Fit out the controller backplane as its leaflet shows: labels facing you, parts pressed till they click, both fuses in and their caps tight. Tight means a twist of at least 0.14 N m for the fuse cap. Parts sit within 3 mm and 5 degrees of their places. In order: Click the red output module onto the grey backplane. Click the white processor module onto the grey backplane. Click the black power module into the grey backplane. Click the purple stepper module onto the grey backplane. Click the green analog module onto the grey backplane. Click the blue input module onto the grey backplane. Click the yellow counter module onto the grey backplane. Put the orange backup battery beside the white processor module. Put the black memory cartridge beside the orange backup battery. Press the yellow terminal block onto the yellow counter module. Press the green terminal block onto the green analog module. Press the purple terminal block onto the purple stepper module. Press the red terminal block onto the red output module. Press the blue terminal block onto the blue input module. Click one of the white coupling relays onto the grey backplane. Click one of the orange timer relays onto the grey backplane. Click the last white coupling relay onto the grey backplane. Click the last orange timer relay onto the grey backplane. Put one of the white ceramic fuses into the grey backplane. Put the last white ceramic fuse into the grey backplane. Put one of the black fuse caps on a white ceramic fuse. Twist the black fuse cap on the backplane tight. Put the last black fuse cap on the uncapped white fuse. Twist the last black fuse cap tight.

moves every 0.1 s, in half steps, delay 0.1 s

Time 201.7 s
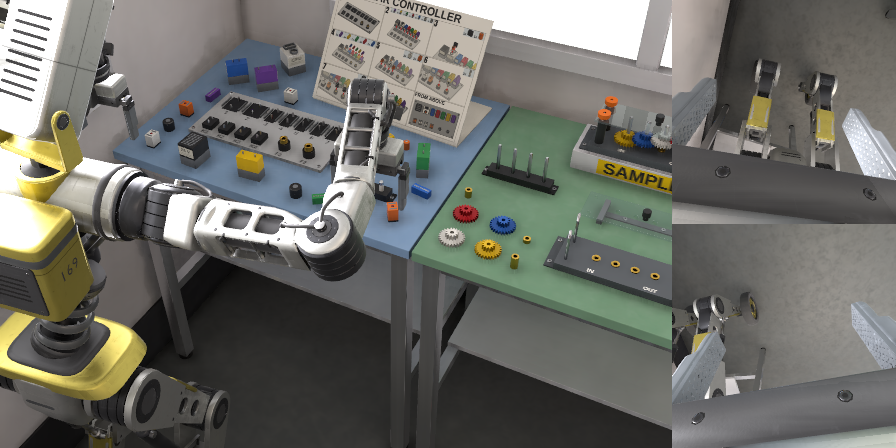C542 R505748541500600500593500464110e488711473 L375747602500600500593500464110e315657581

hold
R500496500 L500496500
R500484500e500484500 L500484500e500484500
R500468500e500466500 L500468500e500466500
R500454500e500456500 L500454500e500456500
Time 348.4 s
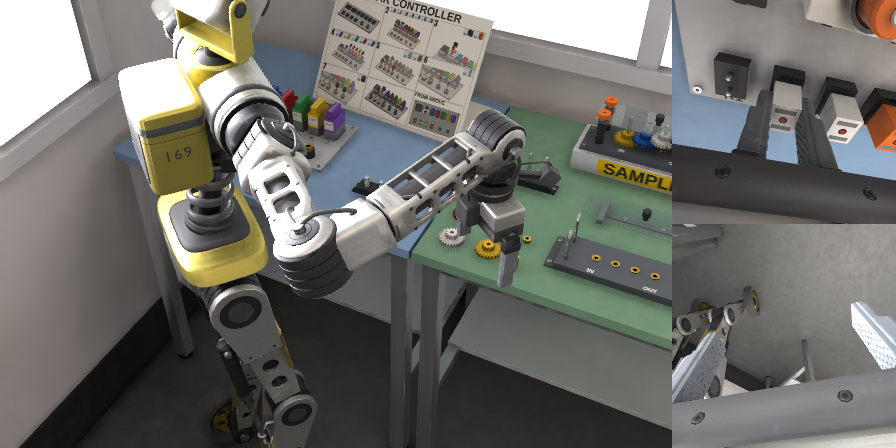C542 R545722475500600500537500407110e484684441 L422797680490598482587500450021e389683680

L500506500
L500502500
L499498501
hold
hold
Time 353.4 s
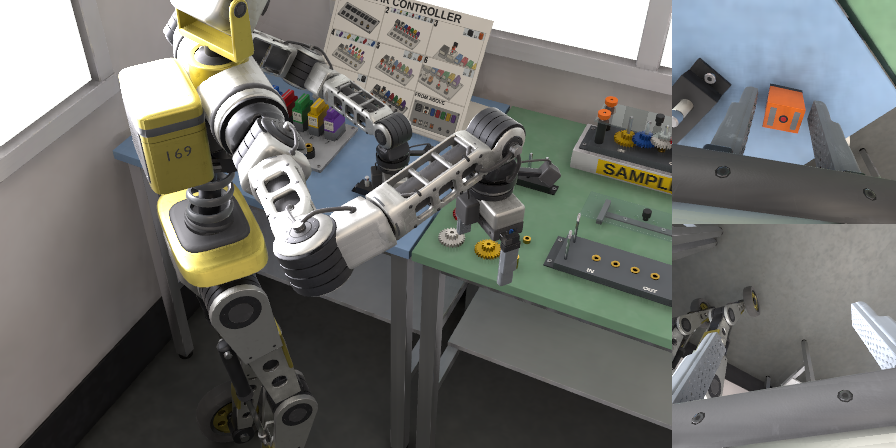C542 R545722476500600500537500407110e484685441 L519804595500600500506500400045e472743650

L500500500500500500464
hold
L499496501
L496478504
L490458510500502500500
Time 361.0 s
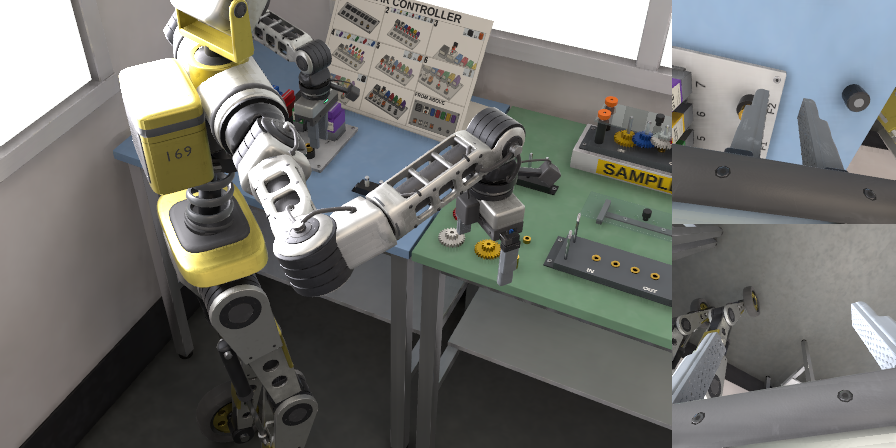C542 R545722476500600500537500407110e484685441 L482785635500600500450500413027e431722686

L592500431500500500500
L575500442
L555500459
L531500478
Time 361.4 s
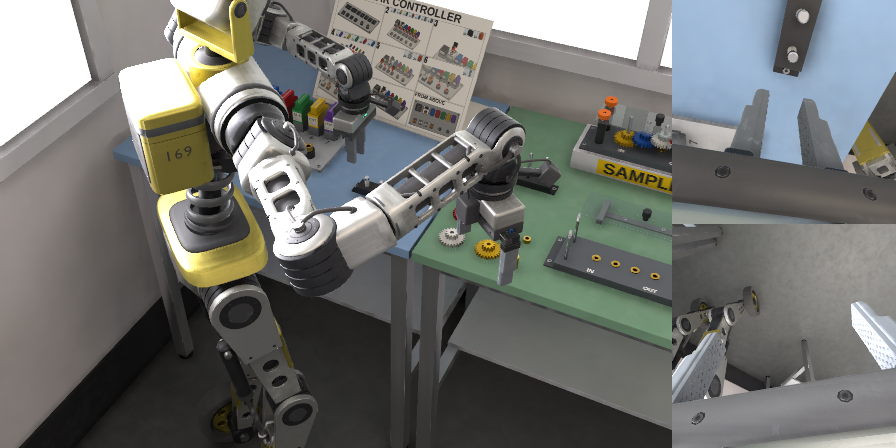C542 R545722476500600500537500407110e484685441 L502785621499600500450500413027e454731675

hold
L503500500
hold
hold
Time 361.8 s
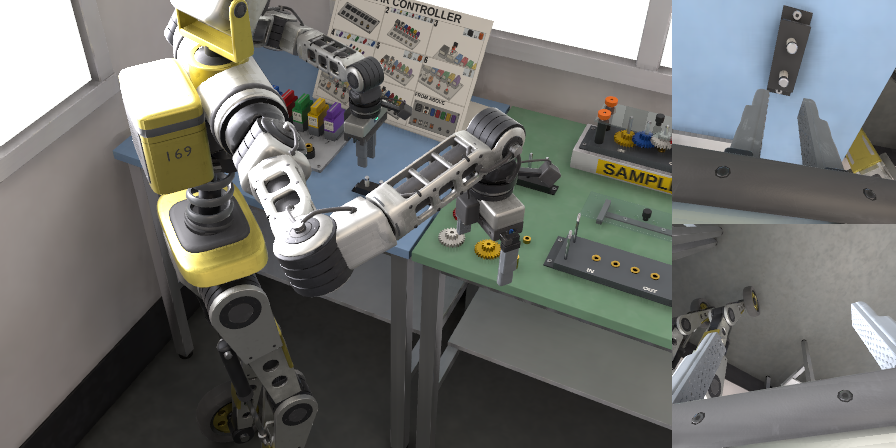C542 R544722476500600500537500407110e484685441 L506785619500600500450500413027e458732673

L500514500
L500530500
L499546499e496510496
L500552500
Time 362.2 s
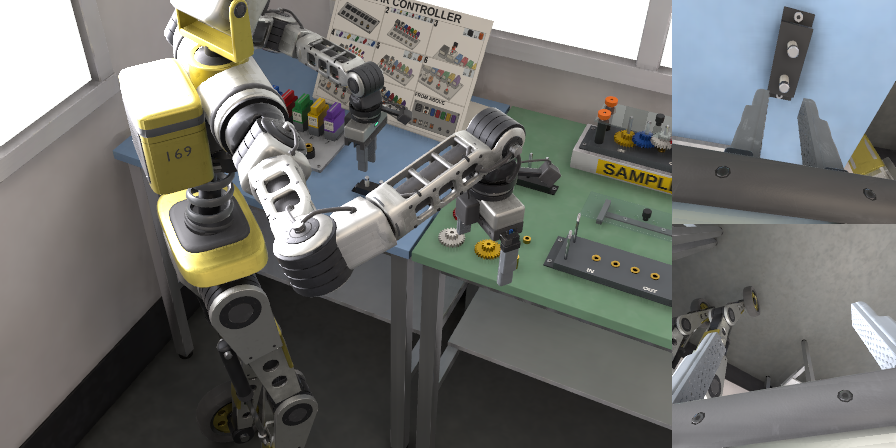C542 R545722476500600500537500407110e484685441 L506789619500600500450500413027e457733672

L500546500
L500532500
L500516500
L500506500500500500473
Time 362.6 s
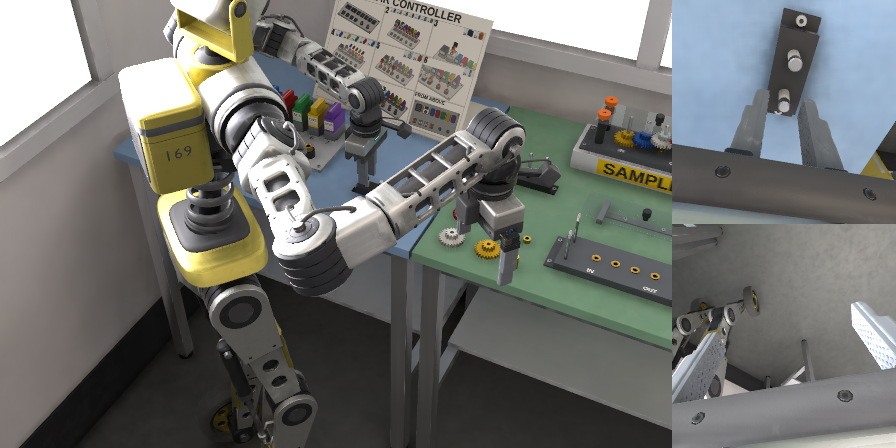C542 R545722476500600500537500407110e484684441 L506798619500600500450500413027e457735671

hold
hold
hold
L500496500
L499474501
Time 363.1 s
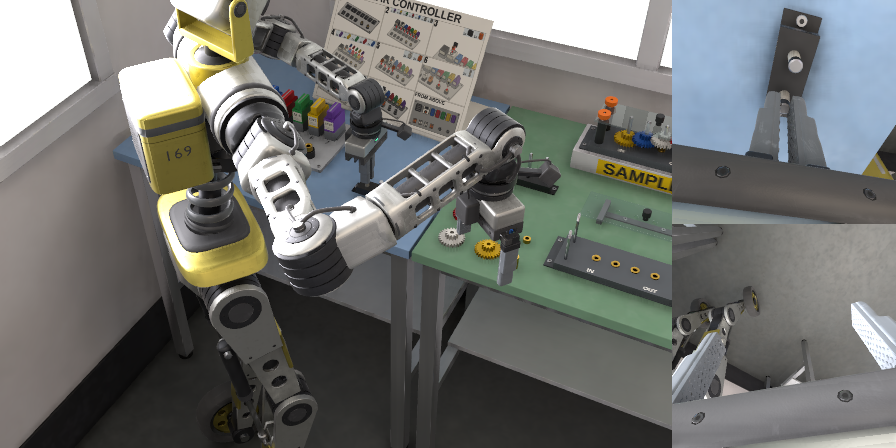C542 R545722476500600500537500407110e484684441 L506798619500600500450500413009e457736671

L496452504
L484448515
L470454530
L446466553
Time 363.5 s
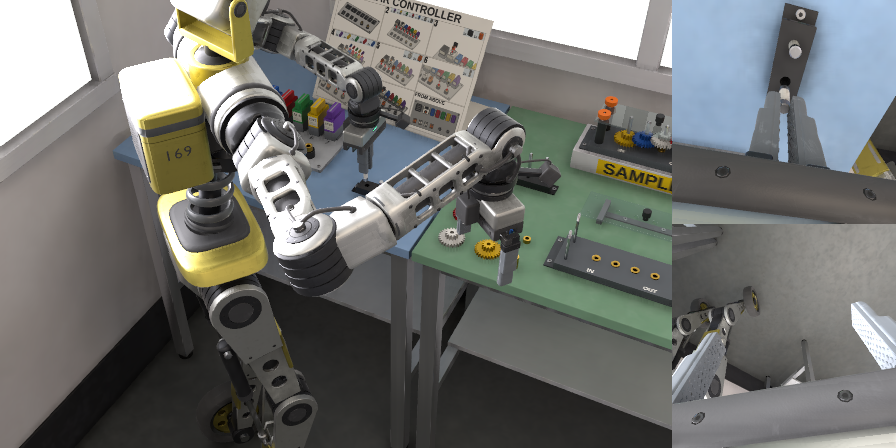C542 R545722475500600500537500407110e484684441 L504790620500600500450500413009e456733673

L425478575
L410486589
L409486590
L415488582
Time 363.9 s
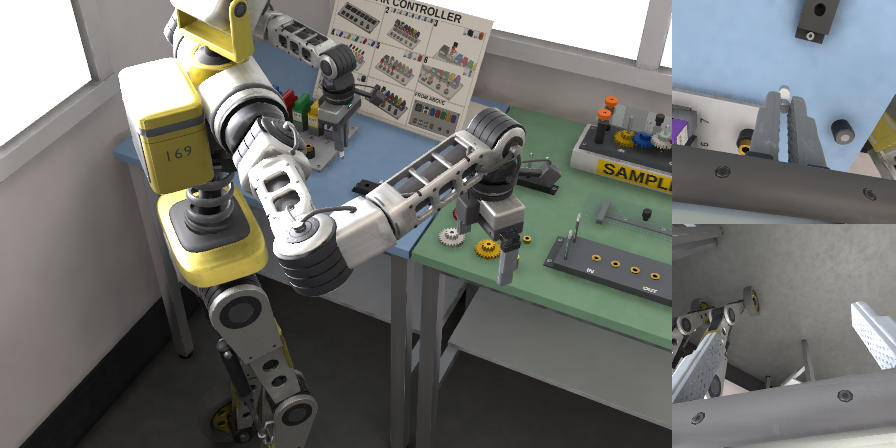C542 R545722476500600500537500407110e484685441 L490785634500600500450500413009e437725684

L426494570
L447510552
L470520532
L489516514
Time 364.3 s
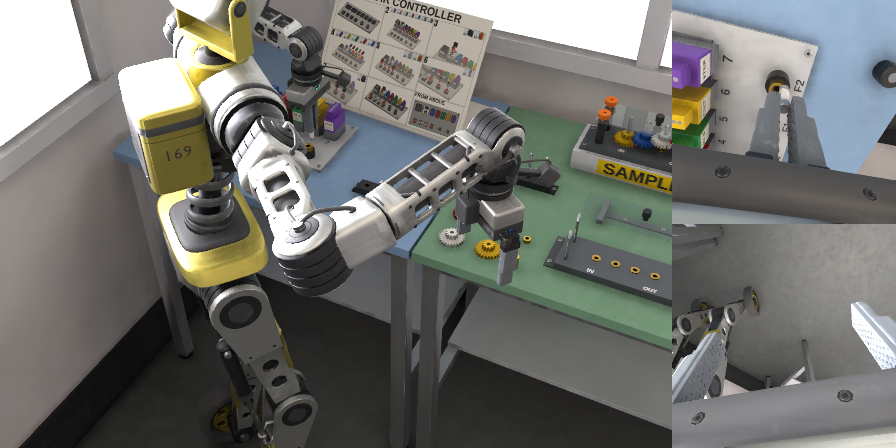C542 R544722476500600500537500407110e484684441 L474784649500600500450500413009e416713688

L497506503
hold
L500500500
L500502500
L499510501
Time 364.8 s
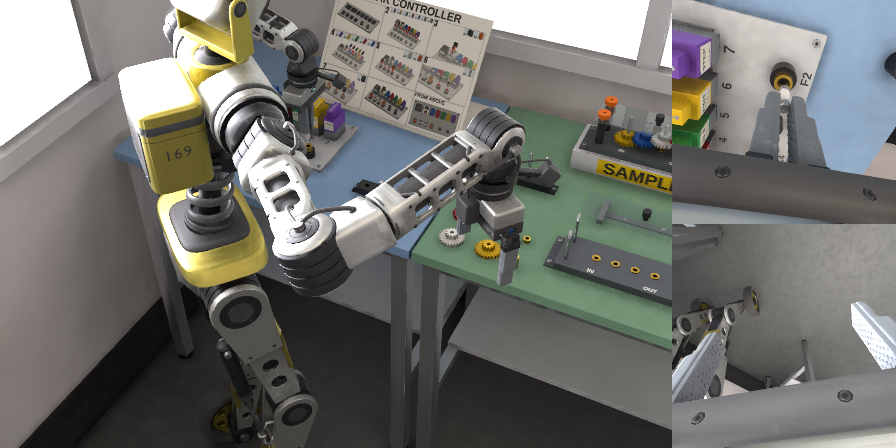C542 R545722476500600500537500407110e484684441 L473786651500600500450500413009e414712688

L499518501
L499518501
L500518500
L500522500
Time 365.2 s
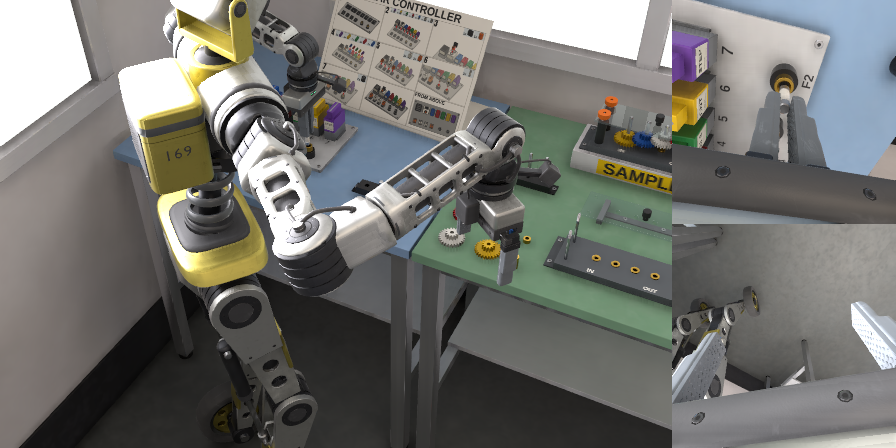C542 R545722476500600500537500407110e484684441 L472789651500600500450500413009e414713688

L500526500
L500526500
L500524500500500500500
L499518499
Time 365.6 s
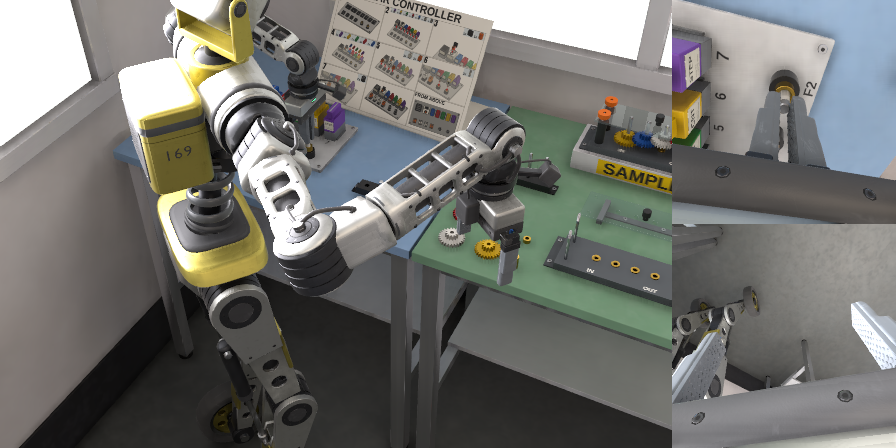C542 R545722476500600500537500407110e484684441 L473794651500600500450500413009e415715687

L500512500
L500506500
hold
hold
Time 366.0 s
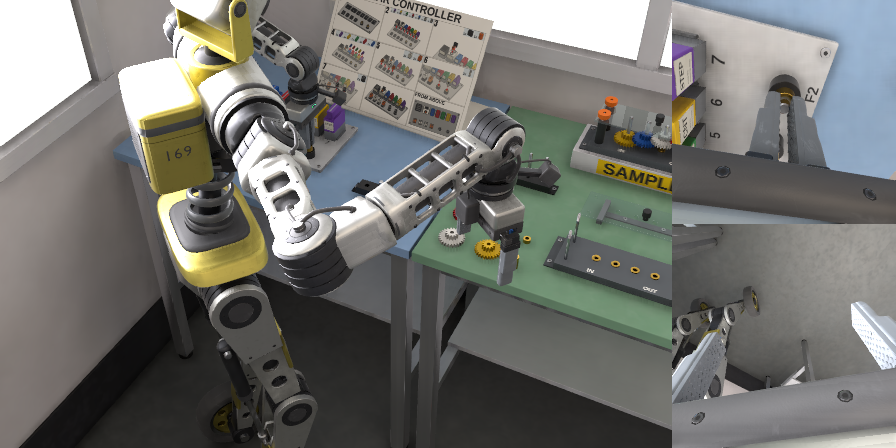C542 R544722476500600500537500407110e484684441 L473797651500600500450500413009e415716687

L500500500500500500515
L500500500500500500510
hold
hold
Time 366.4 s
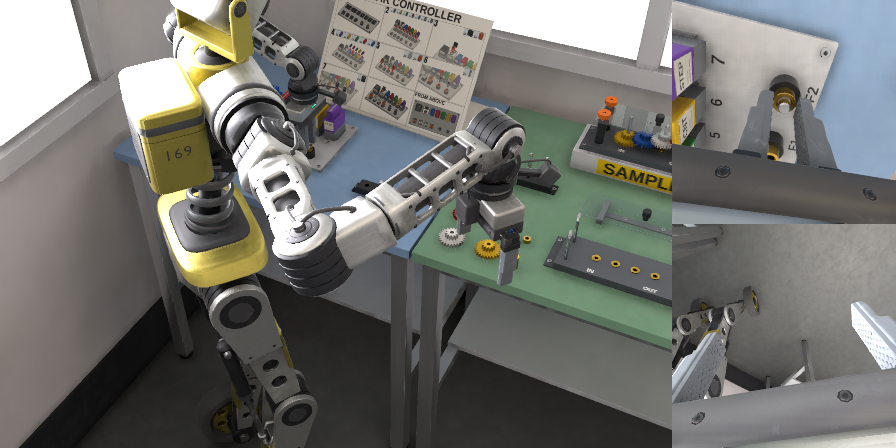C542 R545722476500600500537500407110e484684441 L473797651500600500450500413019e415716687

L501488499
L506468494
L521460482
L541468462e548518500
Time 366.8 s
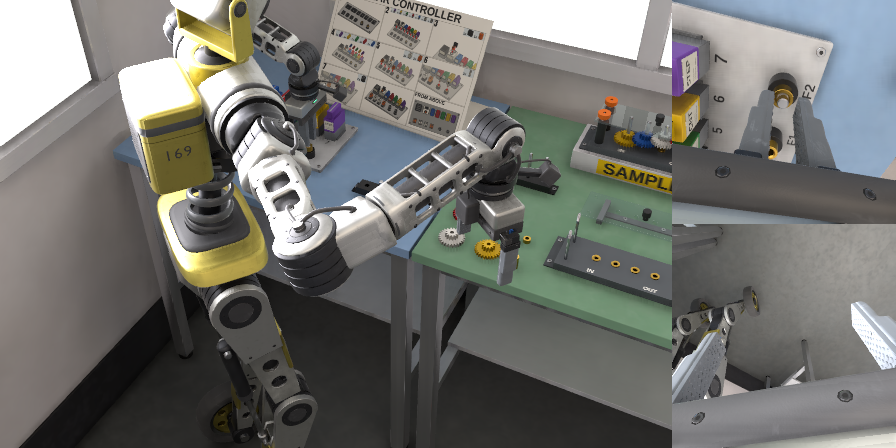C542 R544722476500600500537500407110e484684441 L473792650500600500450500413019e415715687

L564478442500500500508
L584486426
L594488416
L598490411
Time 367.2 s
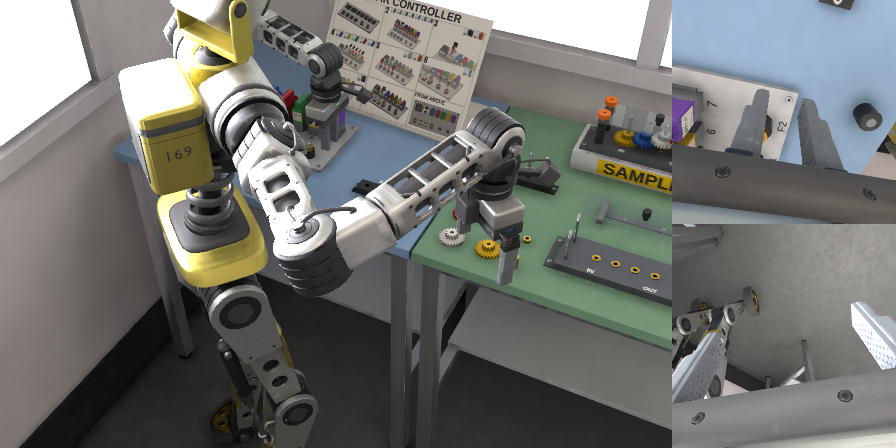C542 R545722476500600500537500407110e484685441 L488788637500600500450500413027e431723685

L594490413
L590490417
L575490431e588510444
L554492449
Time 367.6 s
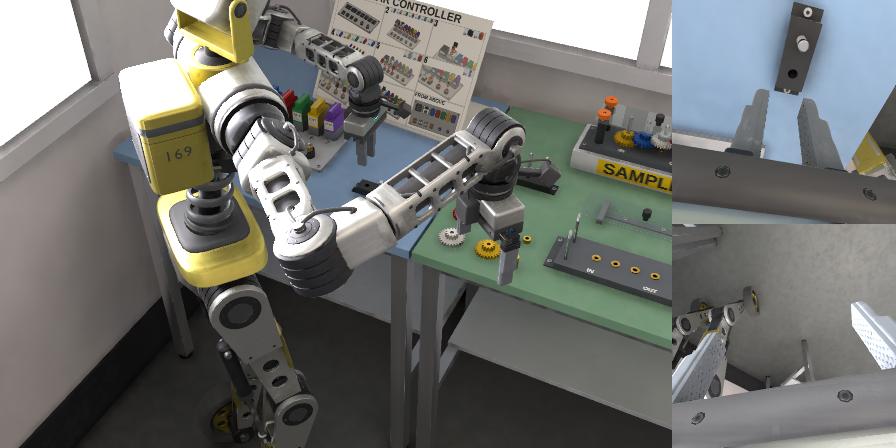C542 R545722476500600500537500407110e484685441 L508786619500600500450500413027e456732674

L531496472
hold
hold
L500502500
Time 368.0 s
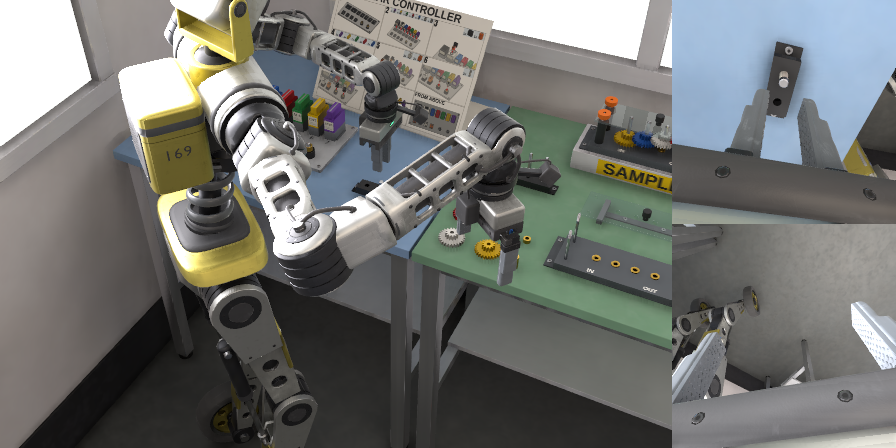C542 R545722476500600500537500407110e484684441 L514785614500600500450500413027e465732668

hold
L500508500
L500520500
L499536501
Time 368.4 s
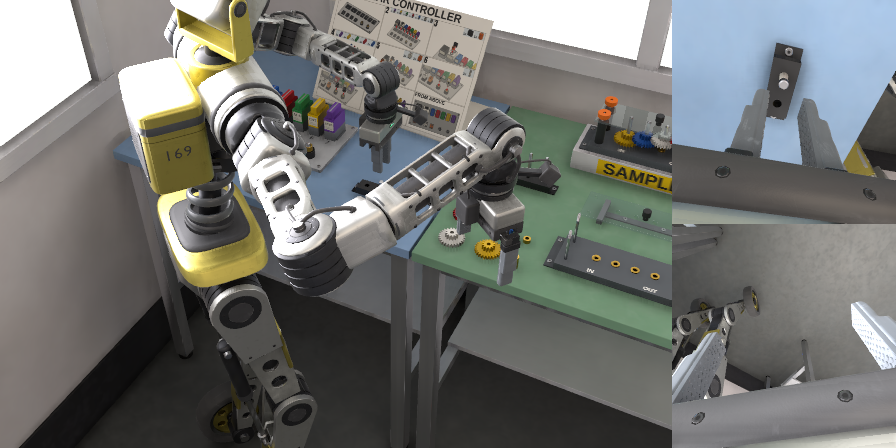C542 R545722476500600500537500407110e484684441 L514786614500600500450500413027e465732668

L499550501
L500550500
L499540499499500501500
L500524500
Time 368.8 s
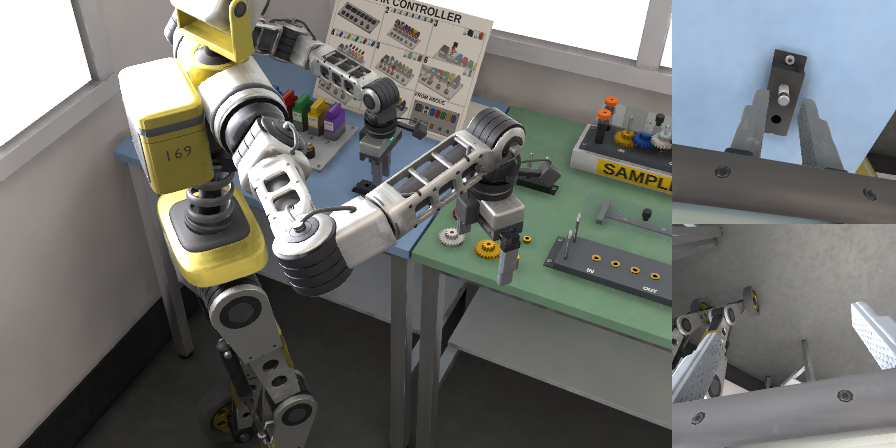C542 R545722476500600500537500407110e484684441 L514796614500600500450500413027e463736666

L500510500
L500502500501500499473
hold
L500498500500500500500
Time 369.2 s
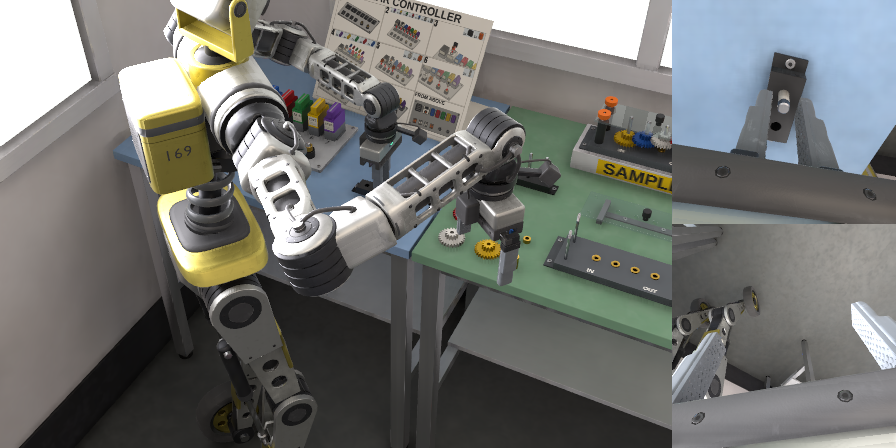C542 R545722476500600500537500407110e484684441 L513798614500600500450500413010e463737666

hold
L500486500
L499466501
L491450508
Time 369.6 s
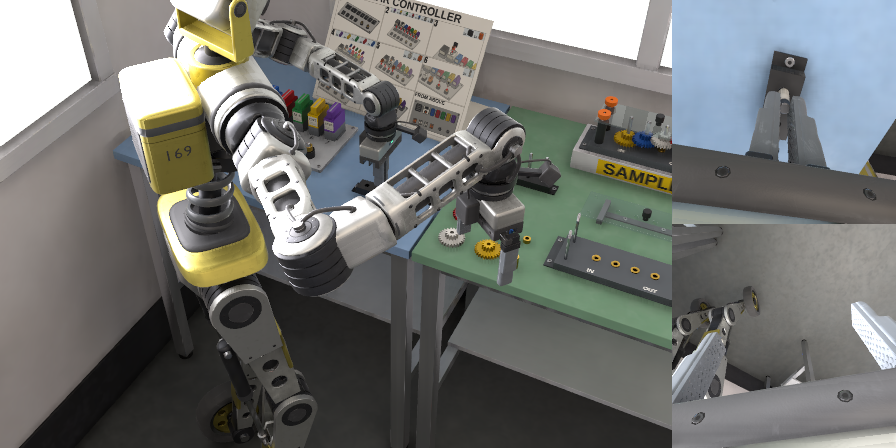C542 R545722476500600500537500407110e484684441 L513796614500600500450500413009e463737666

L479448518
L456458535
L432470556
L413480572
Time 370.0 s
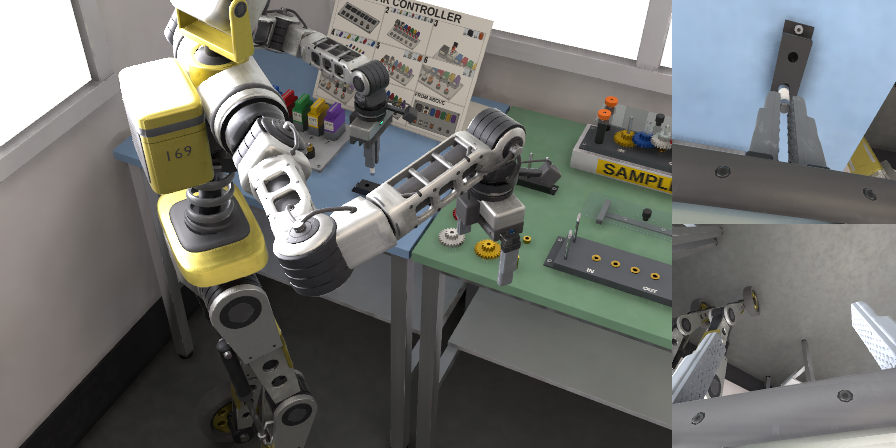C542 R545722476500600500537500407110e484684441 L507786620500600500450500413009e459732671

L405482577e394456563
L402484580
L402484580
L402486580
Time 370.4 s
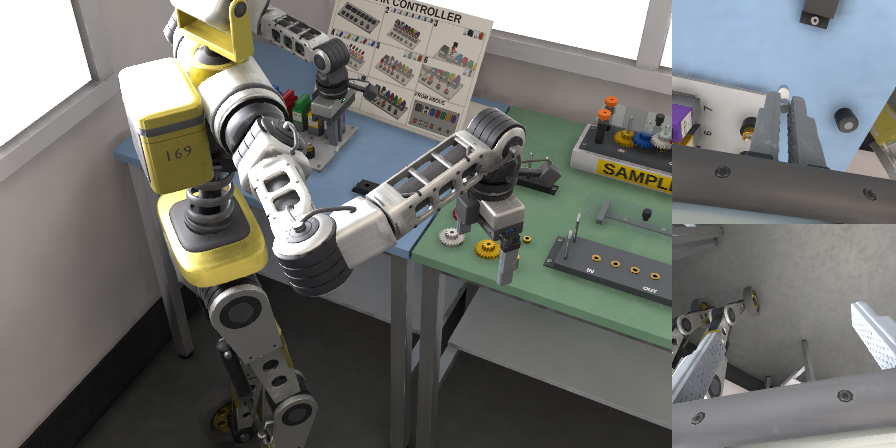C542 R545722476500600500537500407110e484684441 L487782636500600500450500413009e437724684

L401488581
L405496577
L413508572
L432522556
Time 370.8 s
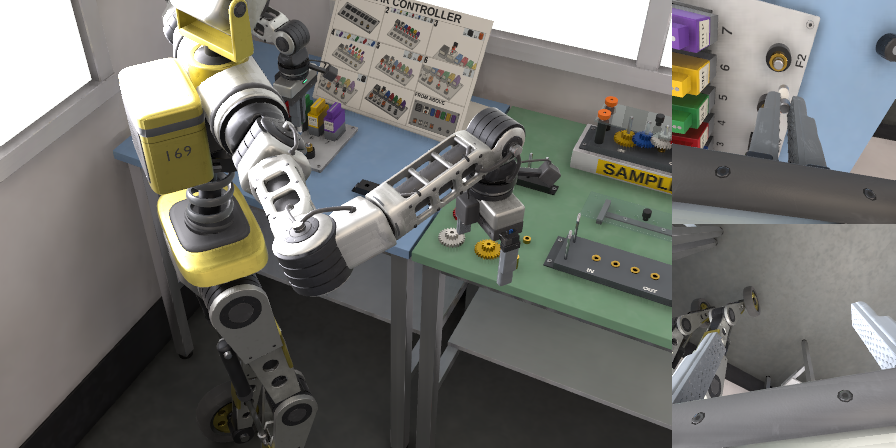C542 R544722476500600500537500407110e484684441 L466781653500600500450500413009e409707688

L457528537
L479526518
hold
hold
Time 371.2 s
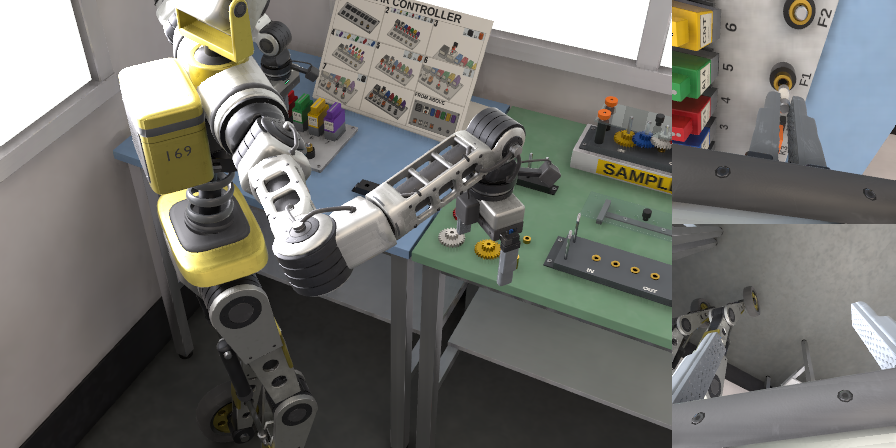C542 R545722476500600500537500407110e484684441 L458786659500600500450500413009e399698686

hold
hold
L500510500
L499518501
L499520501
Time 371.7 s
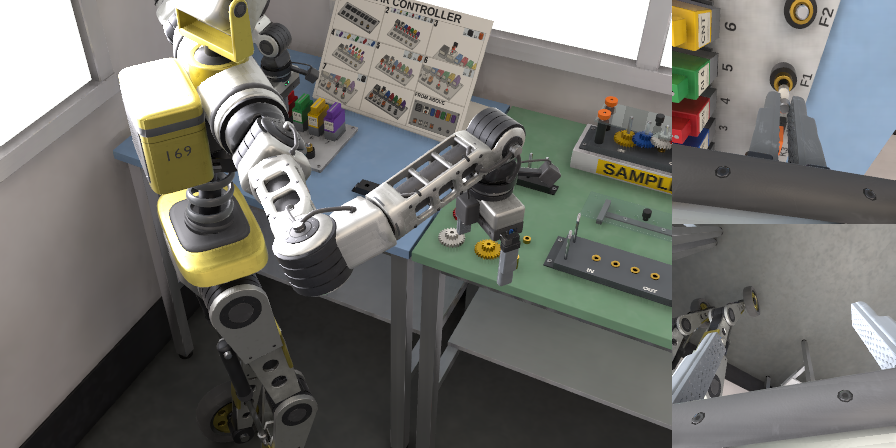C542 R545722476500600500537500407110e484684441 L458787659500600500450500413009e399699686

L500518500
L500522500
L500526500
L500526500
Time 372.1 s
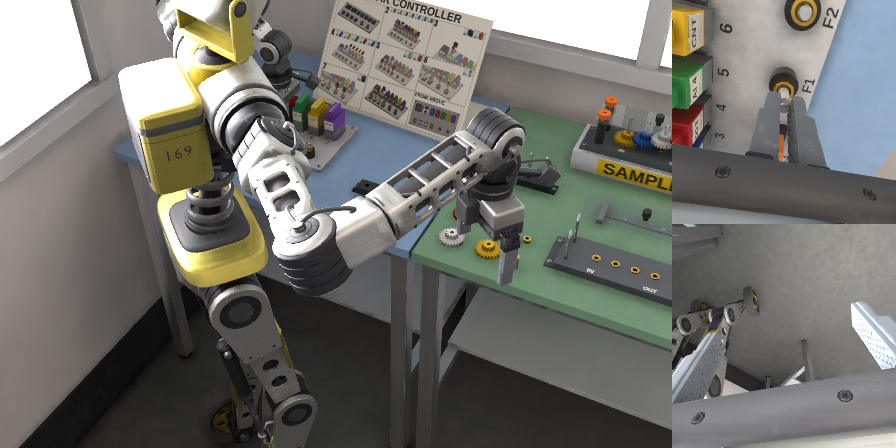C542 R545722476500600500537500407110e484684441 L458792659500600500450500413009e401701686

L500522500
L500516500
L500512500
hold
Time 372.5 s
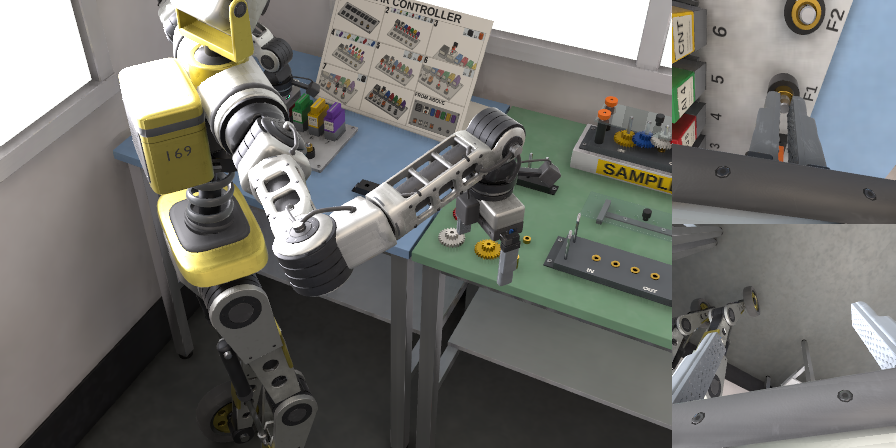C542 R545722476500600500537500407110e484684441 L458796659500600500450500413009e402703686

L500502500
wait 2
L500500500500500500514
L500500500500500500510
hold
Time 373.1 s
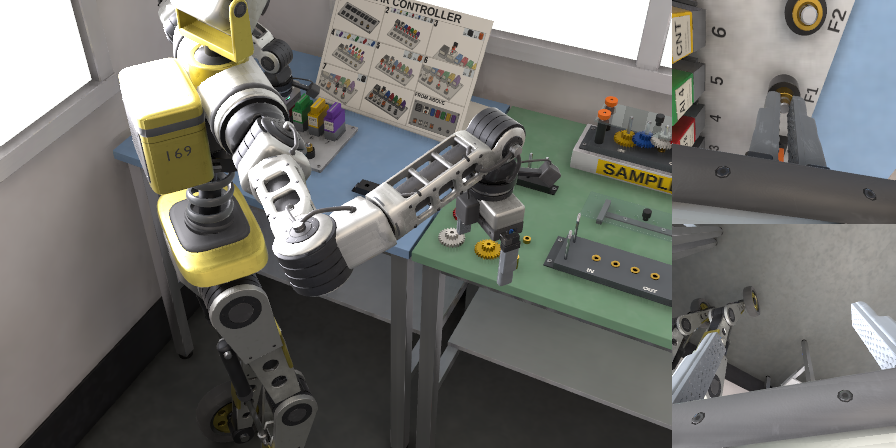C542 R545722476500600500537500407110e484684441 L458797659500600500450500413020e402704686

hold
L501488501
L504468504
L510444513
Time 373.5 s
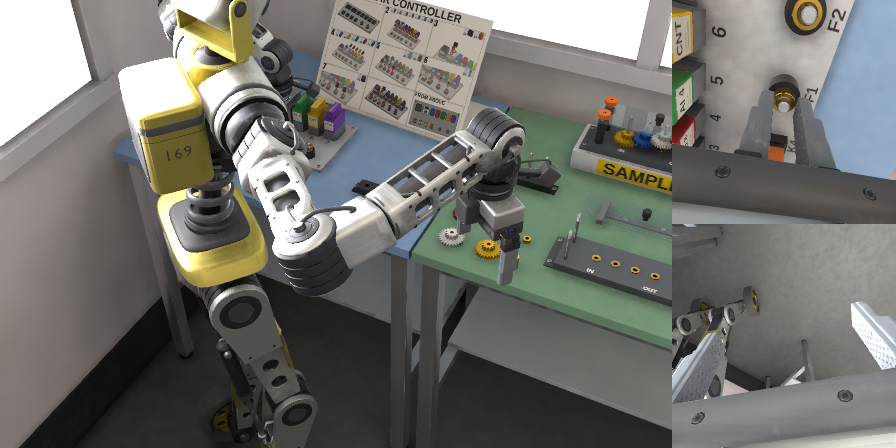C542 R545722476500600500537500407110e484684441 L458796659500600500450500413019e402703686

L520426523
L521428527
L517444523
L510468513
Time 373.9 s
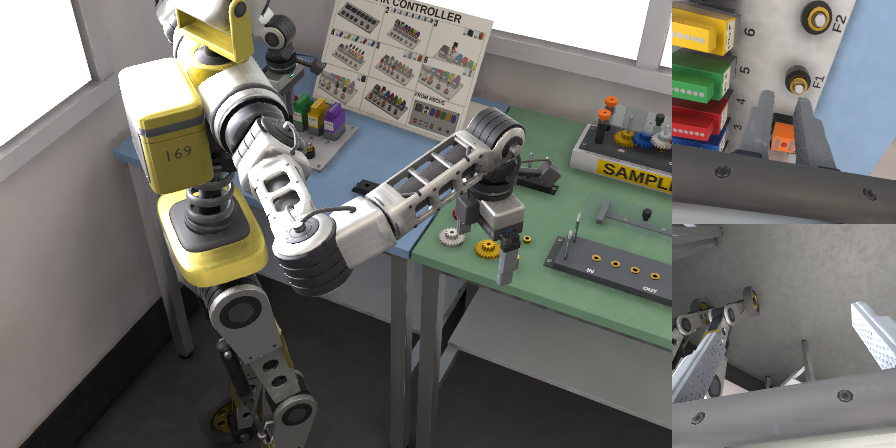C542 R545722476500600500537500407110e484684441 L461782664500600500450500413019e399698686

L506486506
hold
hold
hold
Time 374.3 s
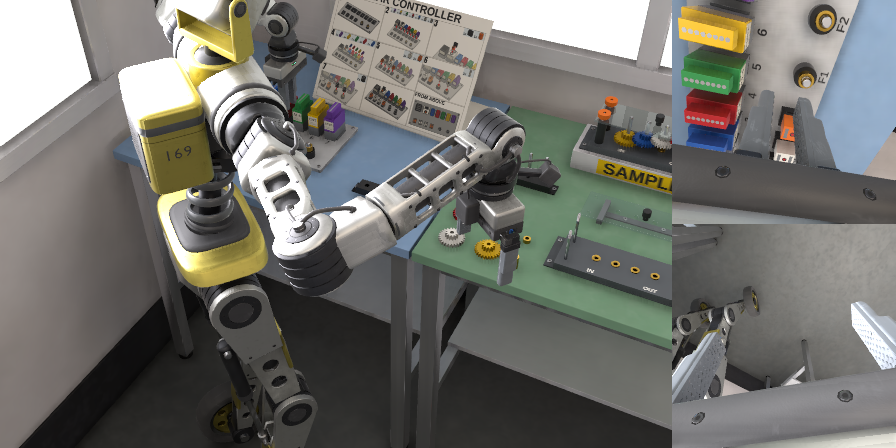C542 R545722476500600500537500407110e484684441 L462778665500600500450500413019e398697685

L500502497
L500506492
L500514477501496504500
L502522462503492509500
L503528446503490509500
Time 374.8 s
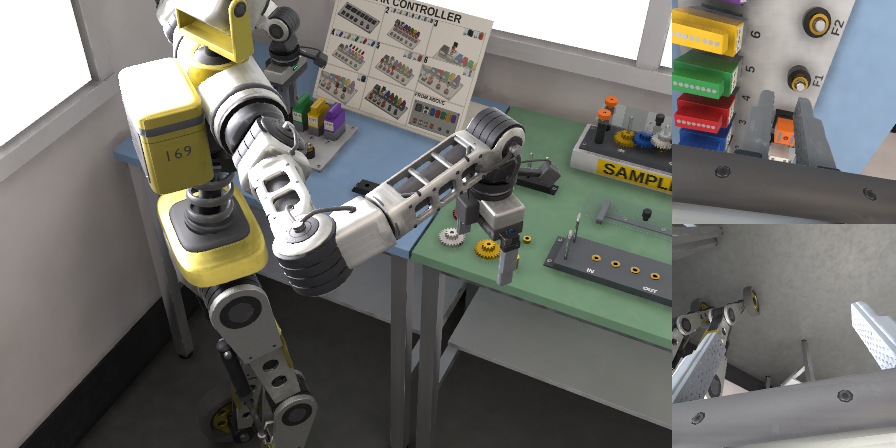C542 R544722476500600500537500407110e484684441 L463780662498600501452499412019e400698686

L503532432503488509500
L503532421504482507500
L506528412506478503500e555588493
L508524408504474499500e551594483
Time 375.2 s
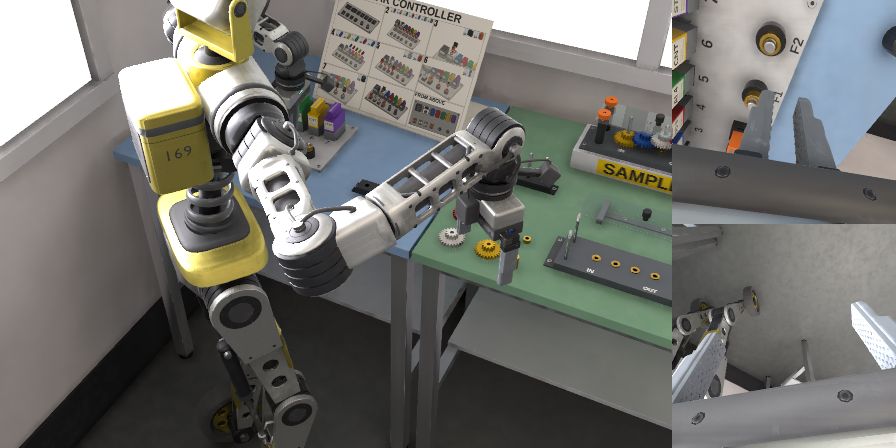C542 R545722476500600500537500407110e484684441 L463786647492600503462500407019e410710688

L506518407501470496500e544594473
L506510412500468492500e536584468
L505504419497466491500e527576465
L505500431497470491500e521564465
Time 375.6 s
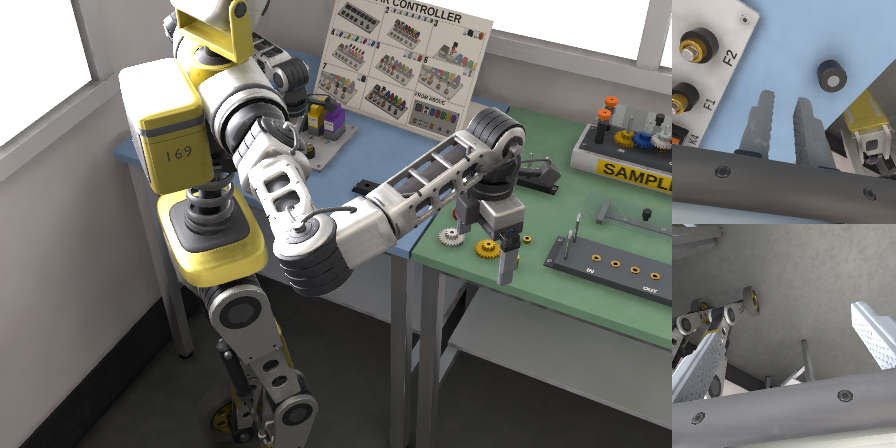C542 R545722476500600500537500407110e484685441 L465789628496600502483502401019e420730683

L503498446497474494500e514550469
L502496465497482494500e509532477
L502498484e503516489
L501500496500498500500
